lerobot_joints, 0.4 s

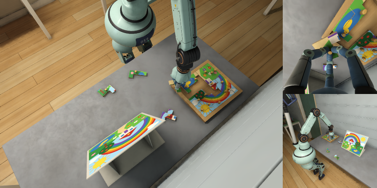R joints 12 30 109 4 32 -19, 439 -96 86, 0 0 -100, 100 7 0, 8, tips 0 -11 146, 10 7 146, -11 6 146. Torso joints 255. Base. Camera 679 -517 932, -34 25 -91, 63 78 -2
{"j1.pos": 11.8, "j2.pos": 29.7, "j3.pos": 109.2, "j4.pos": 3.6, "j5.pos": 32.4, "j6.pos": -18.6, "grip.pos": 5, "thumb_x.pos": 0.0, "thumb_y.pos": -10.8, "thumb_z.pos": 145.9, "index_x.pos": 10.5, "index_y.pos": 6.7, "index_z.pos": 146.0, "middle_x.pos": -10.9, "middle_y.pos": 5.6, "middle_z.pos": 146.1, "t1.pos": 255.0, "forward.pos": 0.0, "left.pos": 0.0, "turn_left.pos": 0.0}

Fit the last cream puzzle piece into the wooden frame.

{"j1.pos": 4.9, "j2.pos": 31.0, "j3.pos": 106.0, "j4.pos": 1.8, "j5.pos": 34.1, "j6.pos": 7.6, "grip.pos": 0, "thumb_x.pos": 0.0, "thumb_y.pos": -6.3, "thumb_z.pos": 143.3, "index_x.pos": 4.9, "index_y.pos": 2.6, "index_z.pos": 143.0, "middle_x.pos": -4.2, "middle_y.pos": 2.5, "middle_z.pos": 142.6, "t1.pos": 255.0, "forward.pos": 0.0, "left.pos": -0.2, "turn_left.pos": 0.0}
